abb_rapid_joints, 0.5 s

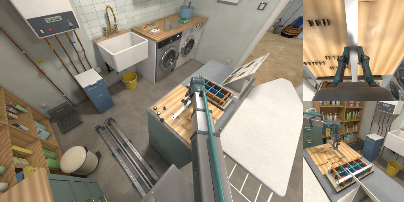R joints -38 92 96 96 0 -92 39, 561 405 914, 0 0 -100, 0 100 0, 21. Torso joints 630. Base. Camera 6 225 1613, 42 45 -79, 73 -68 0
MoveAbsJ [-38.4,91.9,95.9,96.5,0.1,-91.9,38.7], vmax, fine, tool0;
g_MoveTo 21.3;
Set_torso [630.0];
Set_base [0.0,0.0,0.0];

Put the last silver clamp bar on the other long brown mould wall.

MoveAbsJ [-35.0,95.2,117.1,117.8,0.2,-95.2,55.9], vmax, fine, tool0;
g_MoveTo 0.5;
